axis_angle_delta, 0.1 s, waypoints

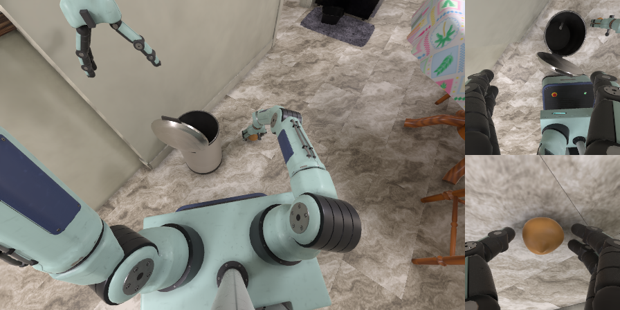R 730 -283 38, 20 0 -98, 0 100 0, 91, tips 0 -57 177, 15 57 178, -15 56 178. L 566 216 802, 0 0 -100, 0 -100 0, 152, tips 0 92 177, 15 -91 178, -15 -91 178. Camera 33 -11 1167, 45 -8 -89, -17 -98 0

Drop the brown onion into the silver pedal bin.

right position: 0.2 0.0 -0.6; rotation: -0.21 -0.98 -0.01 0.3; gripper: 9.4; thumb: 0.0 -0.2 0.0; index: 0.0 0.1 0.0; middle: 0.0 0.2 0.0
left position: 0.0 0.0 0.0
